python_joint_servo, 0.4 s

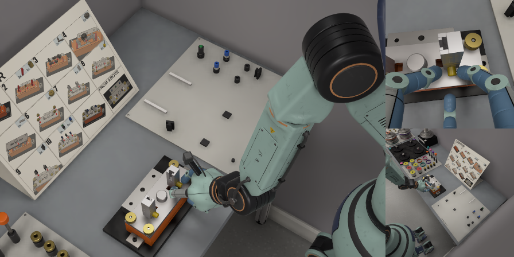R joints -42 26 136 -118 40 -80, 402 210 67, 68 -7 -73, -46 -82 -35, 34, tips 0 -20 146, 16 10 149, -31 18 147. Torso joints 287. Base. Camera 47 704 1153, 32 -49 -81, -83 -56 0
arm.servo_j([-0.732, 0.448, 2.374, -2.054, 0.693, -1.394])
arm.gripper.move(0.034)
arm.move_thumb(0.000, -0.020, 0.146)
arm.move_index(0.016, 0.010, 0.149)
arm.move_middle(-0.031, 0.018, 0.147)
torso.move(0.287)
base.move(0.000, 0.000, 0.000)

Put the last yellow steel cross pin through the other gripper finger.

arm.servo_j([-0.735, 0.272, 2.444, -1.860, 0.588, -1.392])
arm.gripper.move(0.037)
arm.move_index(0.017, 0.015, 0.147)
